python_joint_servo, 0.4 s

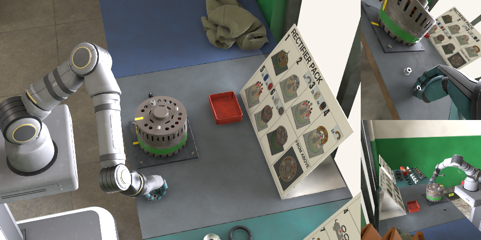R joints 164 -55 105 122 99 80 -126, 384 -203 12, 0 0 -100, 94 34 0, 5, tips 13 31 104, 20 49 105, 5 49 105. Torso joints 494. Base. Camera 315 -1001 1279, 12 64 -76, 98 -21 -2
arm.servo_j([2.856, -0.964, 1.833, 2.131, 1.726, 1.395, -2.196])
arm.gripper.move(0.005)
arm.move_thumb(0.013, 0.031, 0.104)
arm.move_index(0.020, 0.049, 0.105)
arm.move_middle(0.005, 0.049, 0.105)
torso.move(0.494)
base.move(0.000, 0.000, 0.000)

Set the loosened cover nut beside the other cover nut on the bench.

arm.servo_j([2.856, -0.965, 1.836, 2.132, 1.727, 1.394, -2.197])
arm.gripper.move(0.010)
arm.move_thumb(0.013, 0.029, 0.104)
arm.move_index(0.021, 0.052, 0.105)
arm.move_middle(0.005, 0.053, 0.105)
